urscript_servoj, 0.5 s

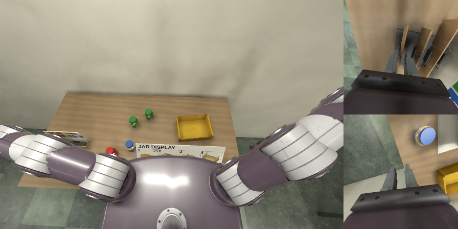R joints 57 28 37 115 -11 0 -37, 207 -411 161, 0 0 -100, 16 99 0, 24. L joints 75 70 18 65 1 27 -167, 183 635 53, 1 0 -100, 100 -2 1, 22. Torso joints 856. Base. Camera 8 3 916, 51 1 -86, 3 -100 0
servoj([0.9908, 0.4849, 0.6526, 2.0083, -0.1908, -0.0054, -0.6415]) # right
rq_move(189) # right
servoj([1.3052, 1.2257, 0.3176, 1.1317, 0.0132, 0.4664, -2.9075]) # left
rq_move(195) # left
set_torso([0.856])
set_base([0.000, 0.000, 0.0000])

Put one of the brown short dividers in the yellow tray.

servoj([1.3025, 1.2296, 0.3148, 1.1271, -0.0023, 0.4724, -2.8871]) # left
rq_move(201) # left
set_base([0.000, 0.000, -0.0001])
